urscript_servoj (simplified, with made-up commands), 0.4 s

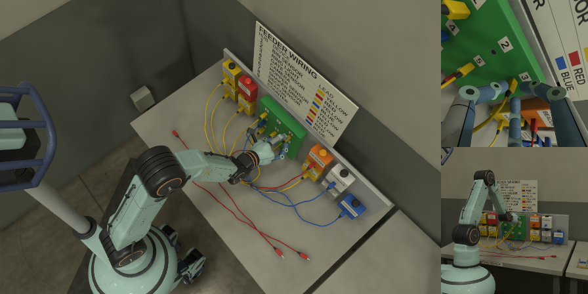R joints 18 23 121 -7 -42 66, 607 -188 206, 92 -23 -33, -5 -88 48, 22, tips 0 -20 146, 15 9 145, -16 11 146. Torso joints 280. Base. Camera 96 -373 1343, 28 28 -92, 63 -78 -5
servoj([0.3195, 0.3954, 2.1092, -0.1253, -0.7310, 1.1520])
rq_move(216)
set_thumb([0.000, -0.020, 0.146])
set_index([0.015, 0.009, 0.145])
set_middle([-0.016, 0.011, 0.146])
set_torso([0.280])
set_base([0.000, 0.000, 0.0000])

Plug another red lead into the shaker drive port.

servoj([0.3004, 0.2751, 2.2849, 0.1757, -0.7516, 1.0076])
rq_move(200)
set_thumb([0.000, -0.024, 0.146])
set_index([0.021, 0.012, 0.147])
set_middle([-0.021, 0.012, 0.147])
